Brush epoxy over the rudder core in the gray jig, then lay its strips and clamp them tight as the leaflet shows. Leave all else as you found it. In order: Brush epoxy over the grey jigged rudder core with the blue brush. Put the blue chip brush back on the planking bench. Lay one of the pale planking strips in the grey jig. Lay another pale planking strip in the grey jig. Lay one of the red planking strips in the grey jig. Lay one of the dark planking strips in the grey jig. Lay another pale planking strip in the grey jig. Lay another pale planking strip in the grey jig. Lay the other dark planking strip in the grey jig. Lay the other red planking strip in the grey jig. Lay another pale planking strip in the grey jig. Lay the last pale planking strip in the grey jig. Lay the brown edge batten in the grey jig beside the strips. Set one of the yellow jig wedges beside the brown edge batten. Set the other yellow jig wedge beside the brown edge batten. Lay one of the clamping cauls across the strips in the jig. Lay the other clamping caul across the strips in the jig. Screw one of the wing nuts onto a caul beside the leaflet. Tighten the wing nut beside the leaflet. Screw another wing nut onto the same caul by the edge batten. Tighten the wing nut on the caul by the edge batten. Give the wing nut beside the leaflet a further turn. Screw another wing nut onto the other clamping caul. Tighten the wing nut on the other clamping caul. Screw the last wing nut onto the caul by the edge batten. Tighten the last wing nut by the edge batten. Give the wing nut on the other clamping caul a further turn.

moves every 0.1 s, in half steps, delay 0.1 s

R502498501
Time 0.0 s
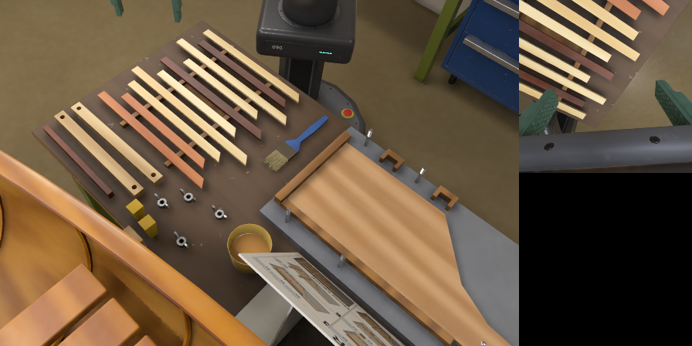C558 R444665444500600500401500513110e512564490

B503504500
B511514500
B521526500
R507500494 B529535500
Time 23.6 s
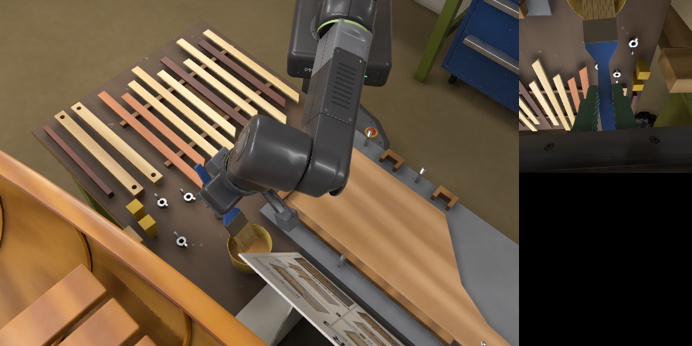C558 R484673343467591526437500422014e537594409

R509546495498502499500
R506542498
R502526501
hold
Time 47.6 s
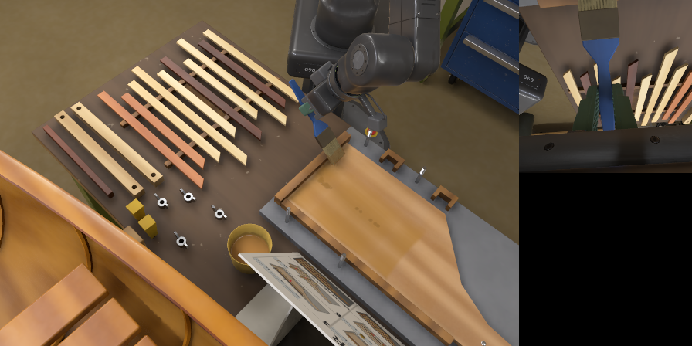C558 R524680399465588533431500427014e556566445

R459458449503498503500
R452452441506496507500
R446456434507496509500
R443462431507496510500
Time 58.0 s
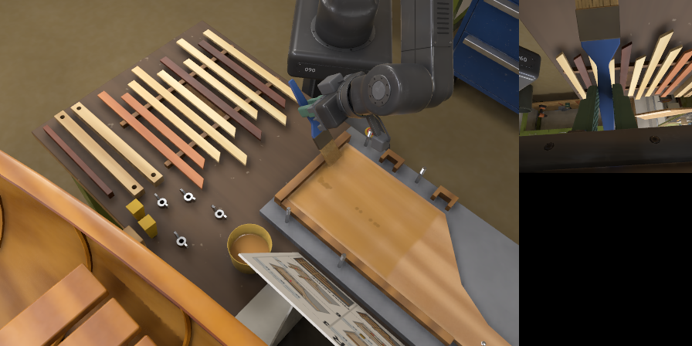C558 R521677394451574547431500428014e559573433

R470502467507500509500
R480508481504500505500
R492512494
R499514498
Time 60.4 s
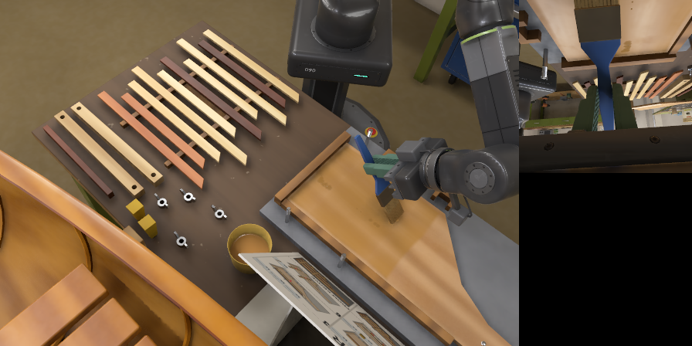C558 R553681369447568550431499427014e578589416

R502500543
R469500546
R453500546
R452500545
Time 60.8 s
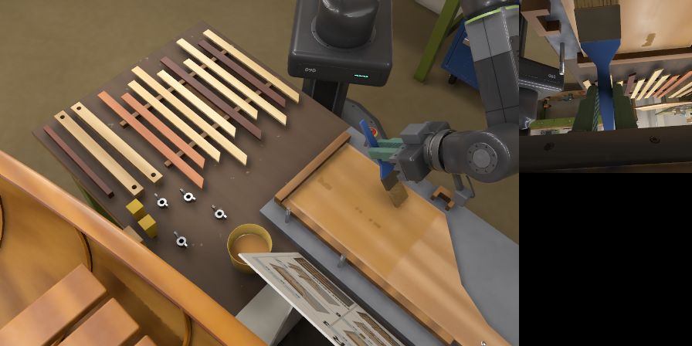C558 R552682378447569550431499428014e575583421

R454498544
R453498546
R452500545
R452500545
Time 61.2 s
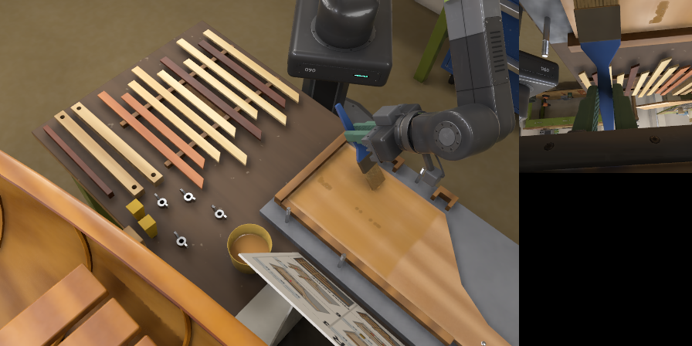C558 R542682388447569550431500428014e570578426

R454500544
R455500546
R455500546
R455500540
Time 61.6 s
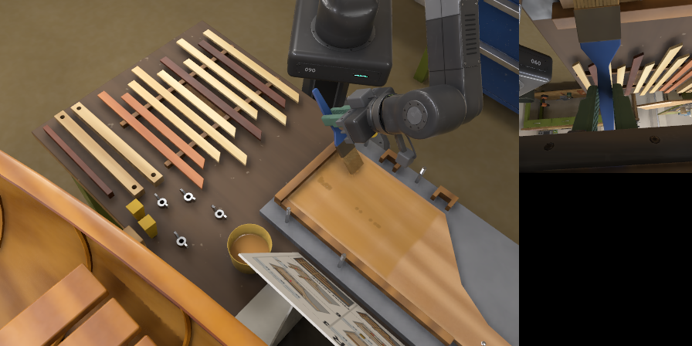C558 R532682397447569550431500428014e565574431

R455500509
R456498477
R460500459
R459500457
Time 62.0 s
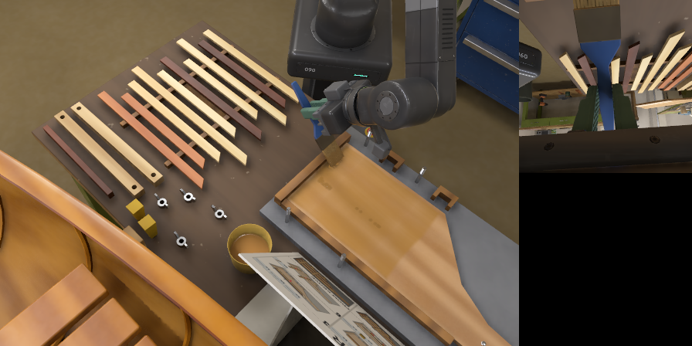C558 R522682397447569550431500428014e560575429

R459500457
R462498461
R475488478
R493478496
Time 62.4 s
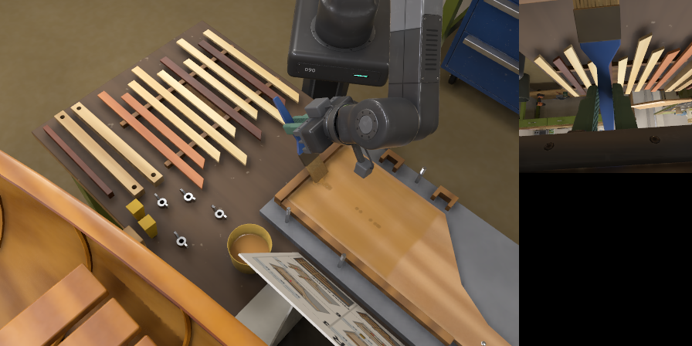C558 R514682387447569550431500428014e556579424

R501482502500500500500
hold
hold
hold
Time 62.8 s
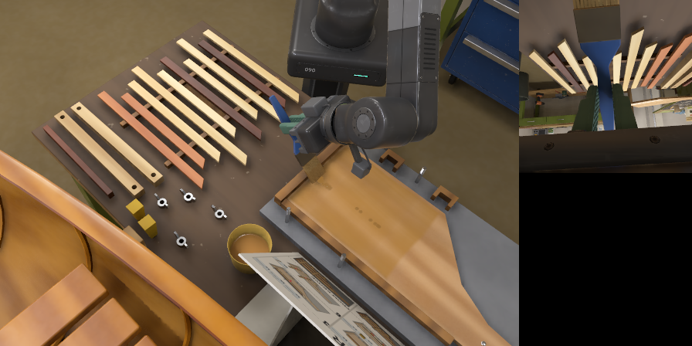C558 R514679387447568550431500428014e556578425

R506478513497506497500
R513460525495516495500
R523464545485538490500
R536482561477560484500
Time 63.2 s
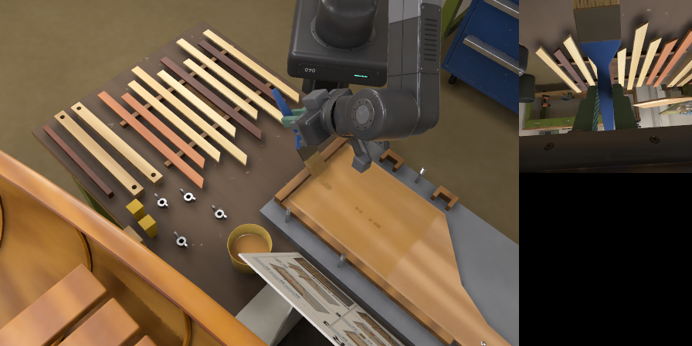C558 R516674391454572552425499434014e555573432

R541498565472570483500
R541512563472572487500
R536532554471572492500
R532550539467570495500
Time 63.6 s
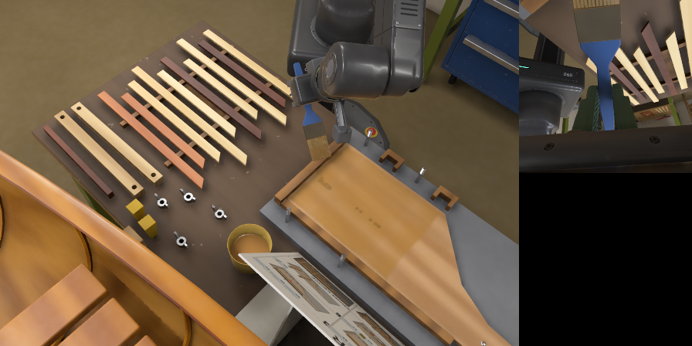C558 R524675404489586550402499480014e551566445

R522564521466570499500
R512572507468570505500
R506574498469570509500
R503572495470568512500
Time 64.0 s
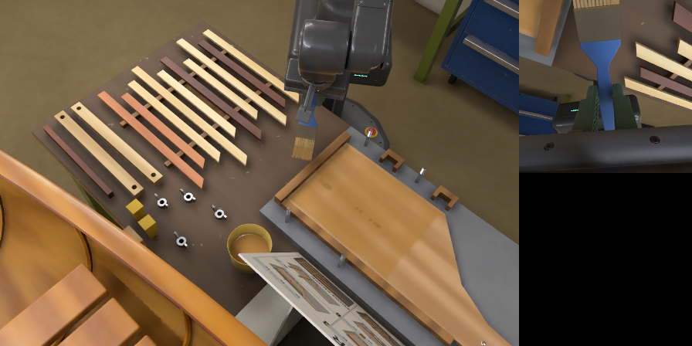C558 R528690408509596528406499533014e548565448

R500568494473562514500
R498562494479550514500
R499548498488528510500
R500534500
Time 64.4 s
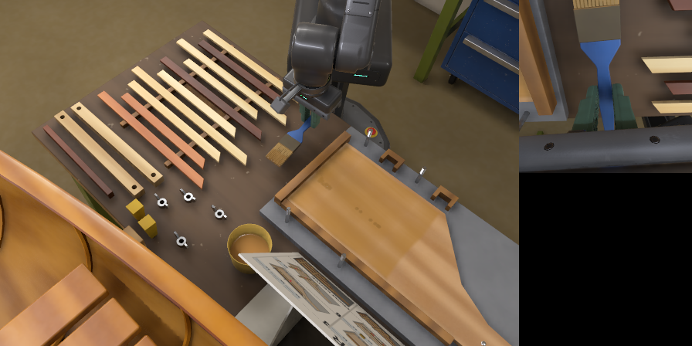C558 R528704406507599507428500569014e547567444

R501518502
R501504502500500500500
hold
hold
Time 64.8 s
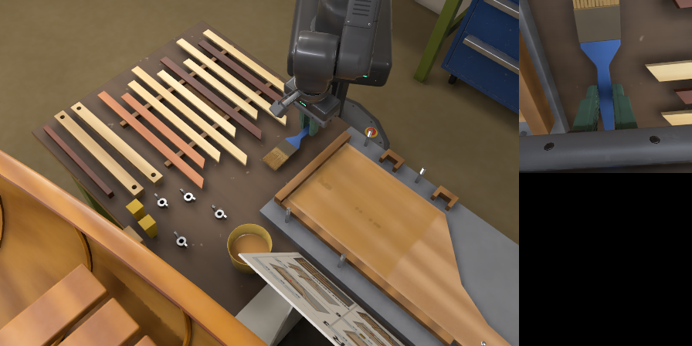C558 R528708406507600506429500570014e547568441

R500508500
R500518500499500502500
R500516500
R500510500498500501514
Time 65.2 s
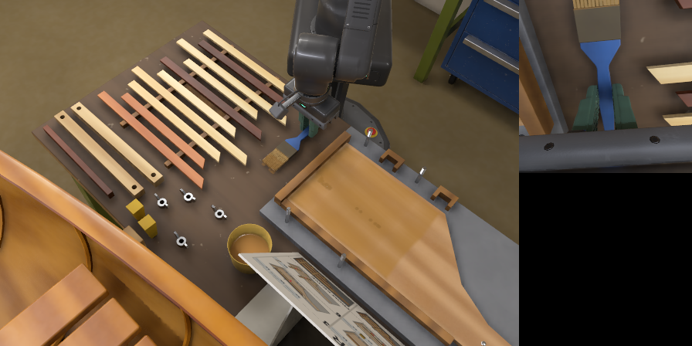C558 R528710406506600506429500570014e547569439

R501506502500500500512
hold
hold
hold
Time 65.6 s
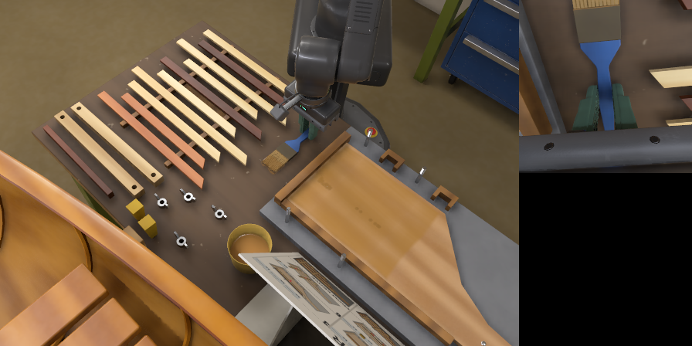C558 R528711406505600505429500570026e547570438

hold
hold
hold
R501496502
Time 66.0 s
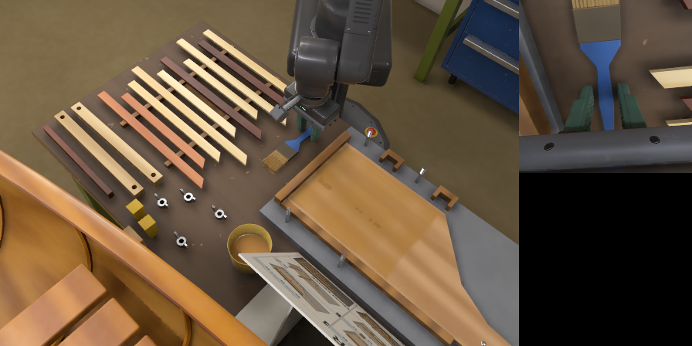C558 R528711406505600506429500570026e547570438

R501482502
R499470502
R499470502
R501478502
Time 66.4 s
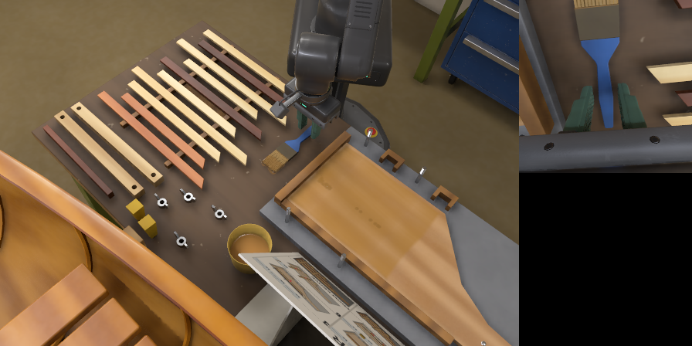C558 R528707406505600506429500570026e547567443

R502488499
R500494500
hold
hold
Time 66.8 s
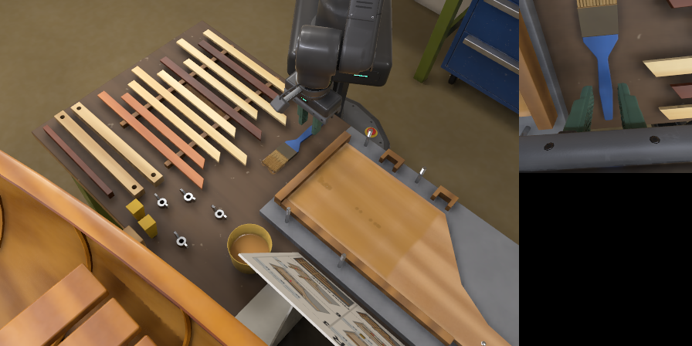C558 R528705406505600506429500570026e547567444

R476494505500496500500
R451486510500488500497
R429486514498464501507
R415492515496440501500
